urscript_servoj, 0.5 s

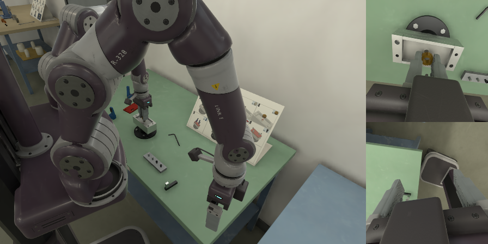R joints 31 13 21 124 0 23 26, 308 -338 1086, 0 0 -100, -84 -54 0, 94. L joints 26 39 41 92 1 7 -13, 359 336 904, 0 0 -100, 24 -97 0, 20. Torso joints 855. Base. Camera 58 -560 1602, 40 68 -62, 87 -49 3
servoj([0.5456, 0.2224, 0.3662, 2.1572, 0.0015, 0.3977, 0.4515]) # right
rq_move(0) # right
servoj([0.4606, 0.6861, 0.7221, 1.6084, 0.0140, 0.1216, -0.2310]) # left
rq_move(201) # left
set_torso([0.855])
set_base([0.000, 0.000, 0.0000])

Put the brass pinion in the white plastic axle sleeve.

servoj([0.5449, 0.2235, 0.3660, 2.1559, 0.0011, 0.3987, 0.4523]) # right
servoj([0.4614, 0.7821, 0.6463, 1.5104, 0.0073, 0.3180, -0.2246]) # left
rq_move(255) # left
set_base([0.000, 0.000, -0.0001])
